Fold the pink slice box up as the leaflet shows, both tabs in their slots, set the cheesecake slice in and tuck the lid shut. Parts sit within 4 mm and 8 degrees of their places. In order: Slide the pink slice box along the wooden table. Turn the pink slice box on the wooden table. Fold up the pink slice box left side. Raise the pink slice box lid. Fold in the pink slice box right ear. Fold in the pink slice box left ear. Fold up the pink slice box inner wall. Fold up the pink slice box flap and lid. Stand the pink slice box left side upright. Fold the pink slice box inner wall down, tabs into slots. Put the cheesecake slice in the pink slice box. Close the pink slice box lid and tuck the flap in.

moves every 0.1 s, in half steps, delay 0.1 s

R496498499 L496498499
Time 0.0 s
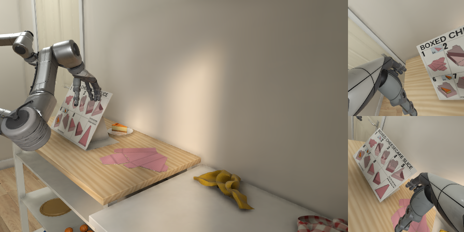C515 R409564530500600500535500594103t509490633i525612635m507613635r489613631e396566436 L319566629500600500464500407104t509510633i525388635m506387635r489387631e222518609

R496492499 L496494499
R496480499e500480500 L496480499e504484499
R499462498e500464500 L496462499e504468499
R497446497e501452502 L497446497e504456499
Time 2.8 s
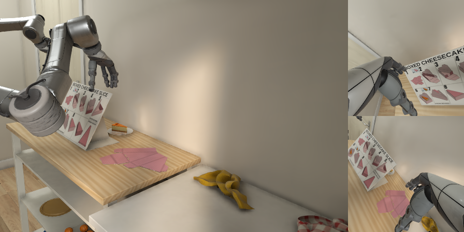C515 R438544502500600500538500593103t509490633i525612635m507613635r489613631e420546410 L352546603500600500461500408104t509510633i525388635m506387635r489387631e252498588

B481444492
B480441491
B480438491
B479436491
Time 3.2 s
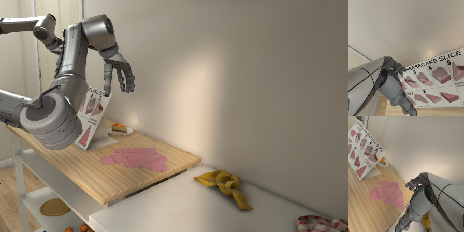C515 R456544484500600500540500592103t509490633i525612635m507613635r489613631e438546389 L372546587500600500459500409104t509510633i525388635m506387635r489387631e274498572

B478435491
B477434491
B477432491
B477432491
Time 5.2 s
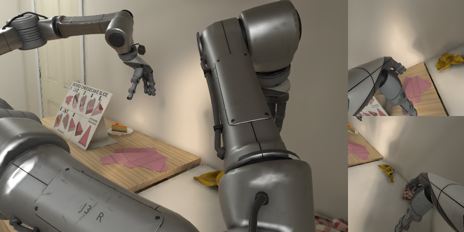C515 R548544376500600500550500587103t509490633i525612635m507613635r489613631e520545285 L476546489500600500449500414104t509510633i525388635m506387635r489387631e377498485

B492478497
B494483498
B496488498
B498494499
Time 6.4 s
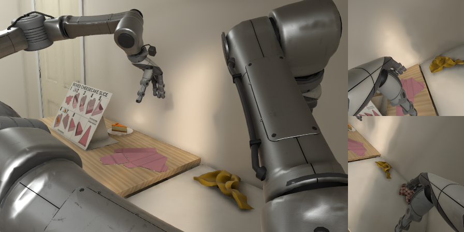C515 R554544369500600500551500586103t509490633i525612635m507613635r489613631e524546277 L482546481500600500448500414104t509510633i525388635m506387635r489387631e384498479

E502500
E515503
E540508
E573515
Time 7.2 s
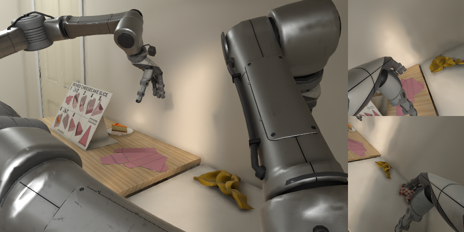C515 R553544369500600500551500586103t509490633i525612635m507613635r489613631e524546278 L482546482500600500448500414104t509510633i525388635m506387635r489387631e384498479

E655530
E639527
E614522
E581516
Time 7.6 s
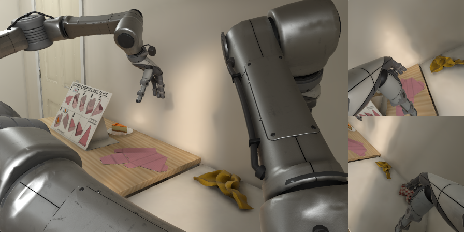C515 R553544369500600500551500586103t509490633i525612635m507613635r489613631e524546278 L482546481500600500448500414104t509510633i525388635m506387635r489387631e384498479

hold
hold
hold
hold
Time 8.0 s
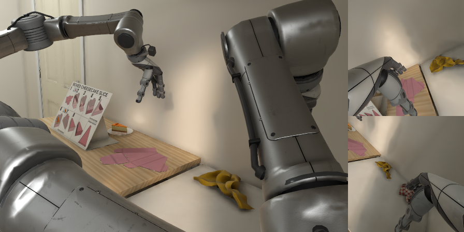C515 R553544369500600500551500586103t509490633i525612635m507613635r489613631e524546278 L482546481500600500448500414104t509510633i525388635m506387635r489387631e384498479

hold
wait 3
Li498500500m499513500r500505501
Li495500500m499542489r499529498
Li493500500m499560463r499563474
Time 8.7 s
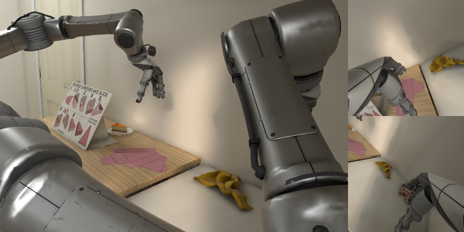C515 R553544369500600500551500586103t509490633i525612635m507613635r489613631e524546278 L482546481500600500448500414098t509510633i523388635m506405634r488396632e384498479

Li494500500m501548448r501562447
Lm501523458r505534447
Lm501505481r502507469
Lm500501494r499502490
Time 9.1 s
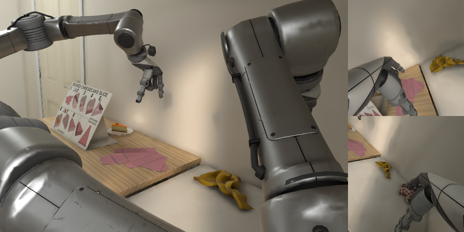C515 R553544369500600500551500586103t509490633i525612635m507613635r489613631e524546278 L482546481500600500448500414074t509510633i517388634m506453582r489456576e384498479

Lr500501495
Lm500500499
hold
hold
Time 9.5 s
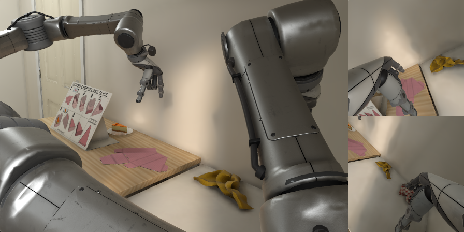C515 R553544369500600500551500586103t509490633i525612635m507613635r489613631e524546278 L482546481500600500448500414074t509510633i517388634m506453580r489457572e384498479

hold
L499502494495500497500
L505508483486498492500e502510502
L513514469477494486500e501512504
L519516458466490480500e499518508
L524516445455488474500e496526513
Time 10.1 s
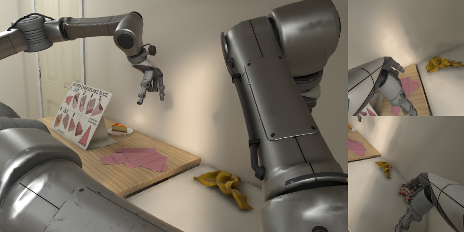C515 R553544369500600500551500586103t509490633i525612635m507613635r489613631e524545278 L486549475509598485451491413074t509510633i517388634m506453580r489457572e383500480

L529514436442482470500e492532514
L534506429429476466500e491538516
L539490426416468463500e487542519
L542474431404458463500e485548519
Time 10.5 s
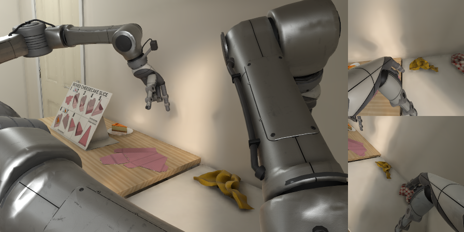C515 R553544369500600500551500586103t509490633i525612635m507613635r489613631e524545277 L493550462531582452459466416074t509510633i517388634m506453580r489457572e381506483

L543456445390450465500e483554519
L543436468380442469500e481558520
L542420498369436471500e479560520
L538410530360432477500e479562518
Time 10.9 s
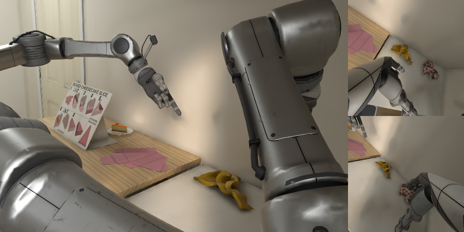C515 R553544369500600500551500586103t509490633i525612635m507613635r489613631e524545278 L504538451567521429472419449074t509510633i517388634m506453580r489457572e377515486

L532408565352432480500e479564516
L523412593347434485500e480564514
L511426616343436488500e482564511
L499444628342440490500e485564509
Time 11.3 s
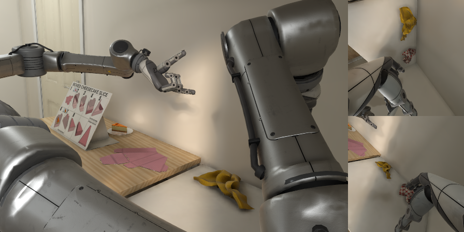C515 R553544369500600500551500586103t509490633i525612635m507613635r489613631e524545277 L513515471591459493465416542074t509510633i517388634m506453580r489457571e373526489

L490470632342446492500e487560506
L481498630340450495500e492556503
L477532616345454500500e494554501
L471558599350456503500e498552500
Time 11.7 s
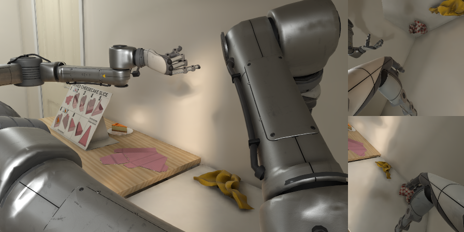C515 R553544369500600500551500586103t509490633i525612635m507613635r489613631e524546277 L510515500580490559440493580074t509510633i517388634m506453580r489457571e370535490

L469588575355462508500
L463602554362462511500
L458612536371462516500e493544497
L452620529384464521500e491542498
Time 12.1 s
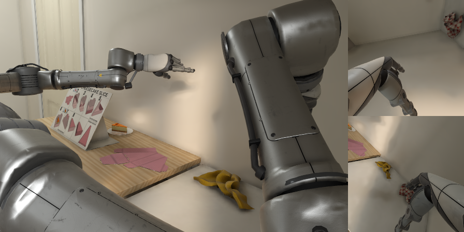C515 R553544369500600500551500586103t509490633i525612635m507613635r489613631e524546278 L504535512564550558423546545074t509510633i517388634m506453580r489457571e367543490

L440626529397464527500e487538498
L426632540414464532500e482534499
L405632560432466539500e476528500
L381638583449468544500e469528500
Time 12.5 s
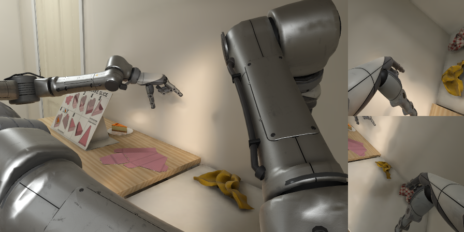C515 R554544369500600500551500586103t509490633i525612635m507613635r489613631e524546278 L491563519540589521410542490074t509510633i517388634m506453580r489457571e363551490

L365628596465474543500e468524502
L370608589479482538500e469518500
L389584569487490531500e478514500
L417556546492494524500e488506500
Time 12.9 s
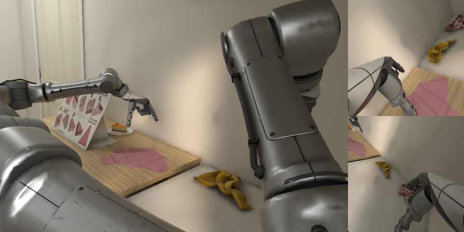C515 R553544369500600500551500586103t509490633i525612635m507613635r489613631e524546277 L464589536511599503406511468074t509510633i517388634m506453580r489457571e355556490

L448532526495498515500e496504501
L476510513e504500499
L491500504
hold
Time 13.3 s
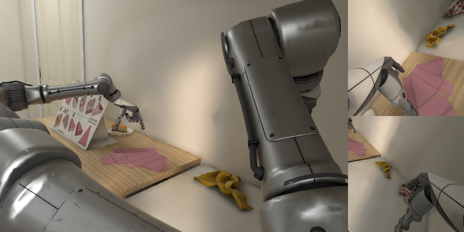C515 R554544369500600500551500586103t509490633i525612635m507613635r489613631e524546277 L455595541502600500406502467074t509510633i517388634m506453580r489457571e353556490

hold
hold
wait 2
L497496496
hold
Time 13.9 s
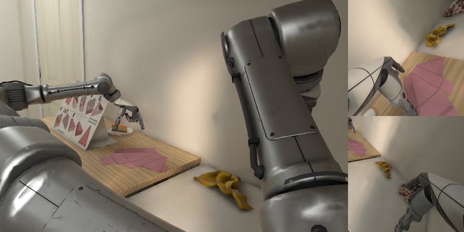C515 R553544369500600500551500586103t509490633i525612635m507613635r489613631e524546277 L454595541502600500406502467074t509510633i517388634m506453580r489457571e353556490

L496496499
hold
hold
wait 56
L501526504500502502500
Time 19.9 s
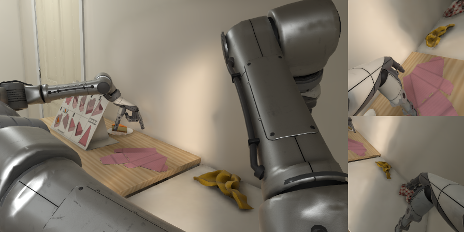C515 R553544369500600500551500586103t509490633i525612635m507613635r489613631e524546277 L454595541502600500406502467074t509510633i517388634m506453580r489457571e353556490

L506554509501506504500
L511580514499512504500
L513590518499514504500
L509590515499512504500
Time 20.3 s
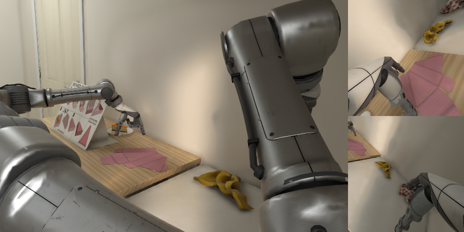C515 R553544369500600500551500586103t509490633i525612635m507613635r489613631e524546277 L457609544499600499404499474074t509510633i517388634m506453580r489457571e361561488

L503582508500510502500
L501564504
L498548502502502500500
L498532502
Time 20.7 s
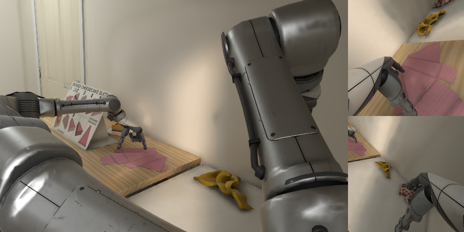C515 R553544369500600500551500586103t509490633i525612635m507613635r489613631e524546277 L458623545498600498402498478074t509510633i517388634m506453580r489457571e367566485

L498524498
L497512496
L493506493500498500500
L489506482500492502500
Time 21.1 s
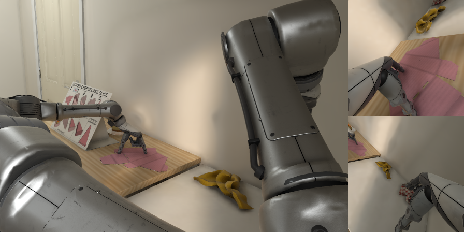C515 R553544369500600500551500586103t509490633i525612635m507613635r489613631e524546277 L458627545498600499402498478074t509510633i516387634m506453580r489457571e367567485

L484506468498488502500
L478504445498480502500i501503501e436522504
L467504423498470502500i501504502e420532498
L462506403498462502500i501505502
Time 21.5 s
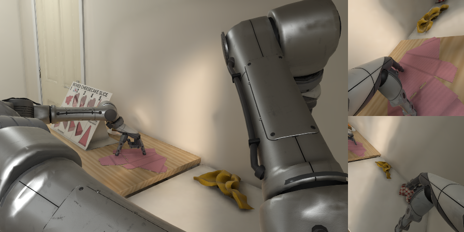C515 R554544369500600500551501586103t509490633i525612635m507613635r489613631e524546277 L455627538498600499405498467076t509510633i516384633m506453580r489457571e354572485

L462506393498458500500i501506502
L464506395498458500500i501507502
L467506398498460502500i501507502
L469504400496458503500i501507502
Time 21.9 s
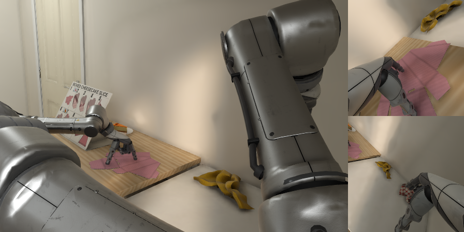C515 R553544369500600500551500586103t509490633i525612635m507613635r489613631e524546277 L447627515499600499421499439075t509510633i516386633m506453580r489457571e341583480

L469502400496458503500
L470502406496460503500i501507502
L474502415498464502500i501508502
L482502436498472502500i501509502e513526483
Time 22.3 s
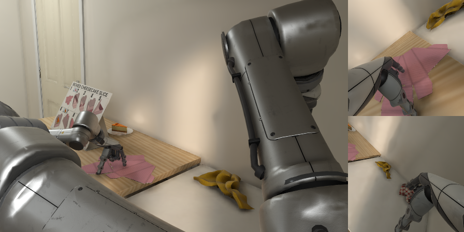C515 R553544369500600500551500586103t509490633i525612635m507613635r489613631e524545278 L442627496500600499441499419073t509510633i517389634m506453580r489457571e340593473

L488502459496482503500i500510503e513514492
L492502479i500510503
L494498489497496505500i500511503
L495482493i501511502
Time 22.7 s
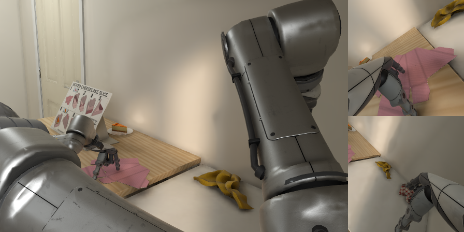C515 R553544369500600500551500586103t509490633i525612635m507613635r489613631e524545278 L441626491500600498447499415072t509510633i517392635m506453580r489457571e341595472

L493462497498500502500
L485450509502512498500i499500500
L474452525503528495500i499489498
L451460554508558490500i499487497
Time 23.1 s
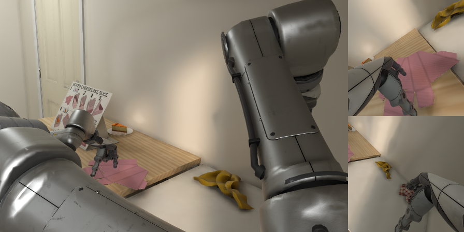C515 R554544369500600500551500586103t509490633i525612635m507613635r489613631e524546278 L439619492500600499443499418068t509510633i517400637m506453580r489457571e337591475

L434466575511584484500
L436472581512598479500
L451478574510598478500
L478486557508590476500i500499500
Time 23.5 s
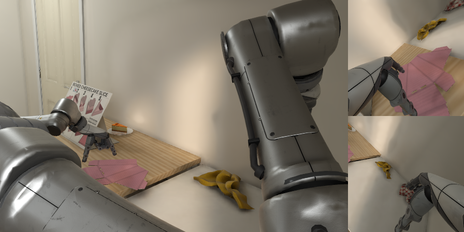C515 R553544369500600500551500586103t509490633i525612635m507613635r489613631e524546277 L429614506510599504408511463073t509510633i516388634m506453580r489457571e313573479

L499492541502578477500
L509498529498574480500
L514500520497572482500
L522504510495572483500
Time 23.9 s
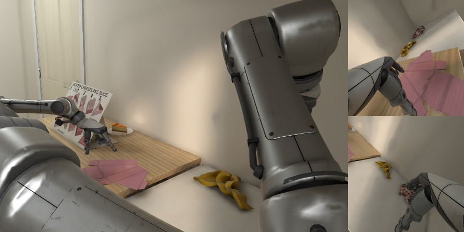C515 R554544369500600500551500586103t509490633i525612635m507613635r489613631e524546278 L430613514524597496405524518074t509510633i516388634m506453580r489457571e317563484

L529508503491570485500
L526506497492550489500
L515502495495526495500
L504498497500510500500
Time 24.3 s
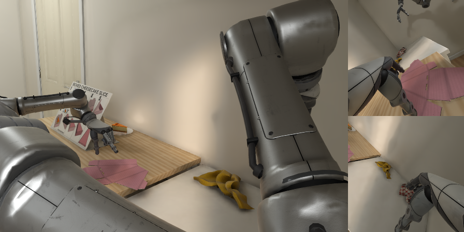C515 R554544369500600499551501586103t509490633i525612635m507613635r489613631e524546278 L436614514529594481422535553074t509510633i516388634m506453580r489457571e334568486

L497498496
hold
hold
hold
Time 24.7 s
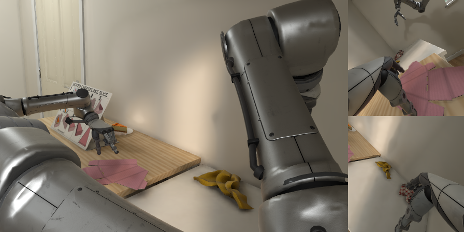C515 R553544369500600500551500586103t509490633i525612635m507613635r489613631e524546277 L436614514528594481423534554074t509510633i516388634m506453580r489457571e335568486

hold
hold
R496502501500502502500
R497510505503504506500e503508508
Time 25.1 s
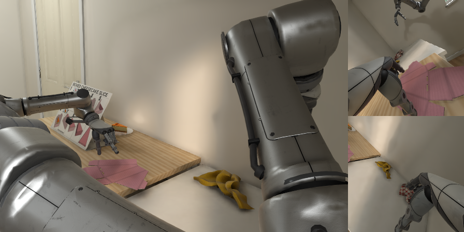C515 R553544369500600500551500586103t509490633i525612635m507613635r489613631e524546277 L436614514528594481423534554074t509510633i516388634m506453580r489457571e335568486

R500520510504506509500e506518513
R499528518504508513500e510528519
R499538527505510517500e511534524
R494546536506512521500e512542530
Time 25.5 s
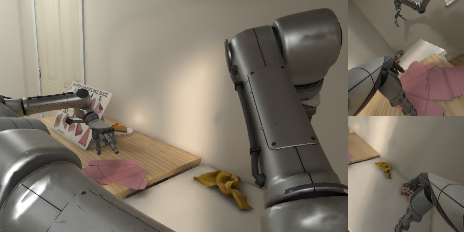C515 R553550373490599503555503583103t509490633i525612635m507613635r489613631e526551281 L436614514528594481423534554074t509510633i516388634m506453580r489457571e335568486

R490554545507514525500e513550540
R484560558505514530500e516556552
R477562573506514531500e518558564
R466566590504514534500e520560576
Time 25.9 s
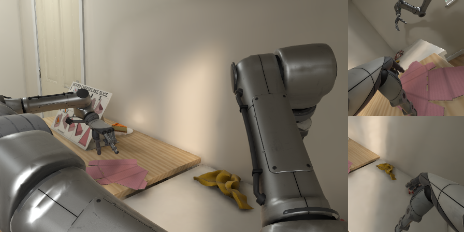C515 R551561383473596507561511578103t509490633i525612635m507613635r489613631e529562291 L436614514528594481423534554074t509510633i516388634m506453580r489457571e335568486

R452566606502512534500e521562590
R437564621500510535500e520558606
R419558633498508531500e516552619
R400552642493506530500e514544634
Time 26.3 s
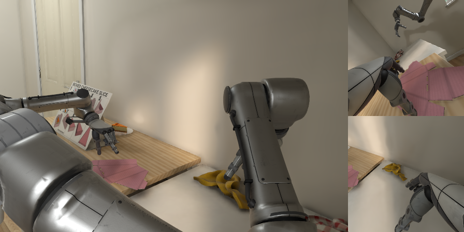C515 R538576409449585510562529573103t509490633i525612635m507613635r489613631e533573311 L436614514528594481423534554074t509510633i516388634m506453580r489457571e335568486

R383542648491502526500
R366534647488500521500
R351526643486498515500e495506662
R337520634485498507500e489490663
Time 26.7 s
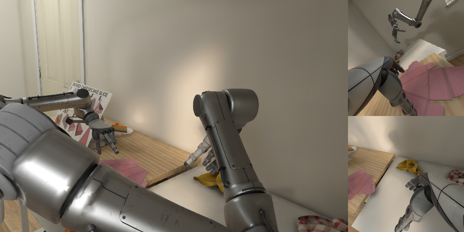C515 R511584439436577502556546569103t509490633i525612635m507613635r489613631e534578342 L436614514528594481423534554074t509510633i516388634m506453580r489457571e335568486

R329514619484498499500e481474664
R328512603484498493500e471462662
R331510586485498486500e461448656
R340514568488498478500e454436647
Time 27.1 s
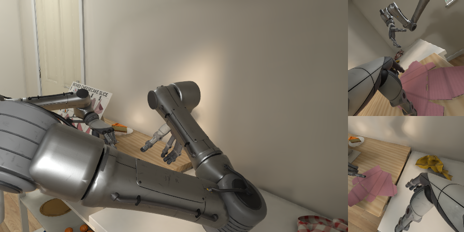C515 R481587459438578492556552564103t509490633i525612635m507613635r489613631e529570374 L435614514528594481423534554074t509510633i516388634m506453580r489457571e335568486

R353514553491500473500e448428636
R371516540494502469500e443422622
R389518528498502466500e438420607
R410520519501502463500e436420593
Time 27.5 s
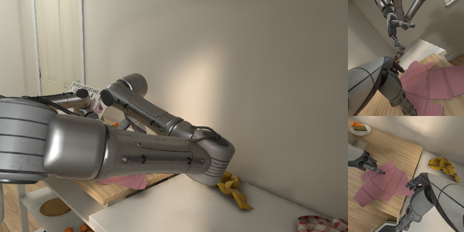C515 R453591469454588485566544561103t509490633i525612635m507613635r489613631e517554400 L435615514528594480423534554074t509510633i516388634m506453580r489457571e335568486

R430518515506504464500e437422579
R447516512510504466500e439428566
R463512509510504468500e443434553
R477510506511502470500e447438544
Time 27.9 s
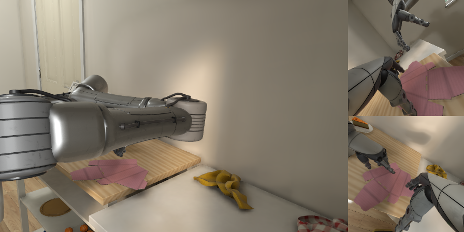C515 R441596473478597490576524560103t509490633i525612635m507613635r489613631e505539414 L435614514528594480423534554074t509510633i516388634m506453580r489457571e335568486

R485508507511502474500e454448535
R493504505510502478500e460458526
R497498505509502484500e467466520
R498502500506502489500e478480512
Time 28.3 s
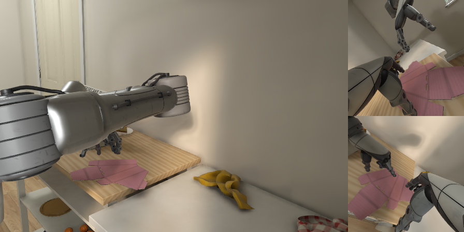C515 R439598475496600497580505560103t509490633i525612635m507613635r489613631e496529420 L435614514528594480423534554074t509510633i516388634m506453580r489457571e335568486

R500498500505500493500e485488509
Re492500503
hold
hold
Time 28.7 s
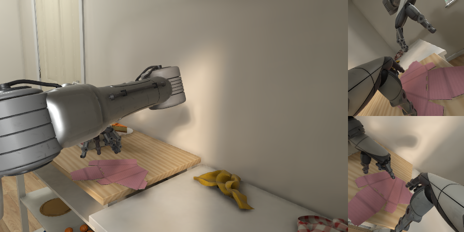C515 R439598476500600500580500560103t509490633i525612635m507613635r489613631e495527421 L435615514528594480423534554074t509510633i516388634m506453580r489457571e335568486

R500496498
hold
hold
R501498496
R501496494
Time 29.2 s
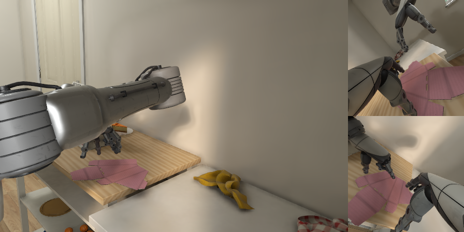C515 R439598476500600500580500560103t509490633i525612635m507613635r489613631e495527421 L435614514528594481423534554074t509510633i516388634m506453580r489457571e335568486

R501496494
hold
hold
R496512513500504500500 L483490505t501495501i500503501
R490526532500506500500 L466484514t501491501i500506501
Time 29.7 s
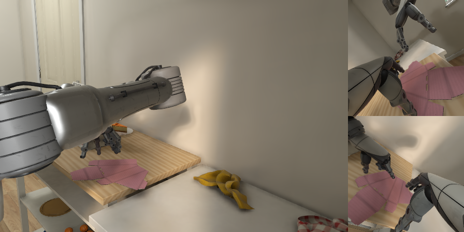C515 R439598476500600500580500559103t509490633i525612635m507613635r489613631e494528421 L435614514528594480423534554074t509510633i516388634m506453580r489457571e334567486

R481542552500508500500 L459484520500498500500t502489500i500509501
R477550563500510500500 L460486517t502490500i500510500
R479556563502510500500 L470490514t502491499i500510500
R484556556502508500500 L481492510t502490496i500510497
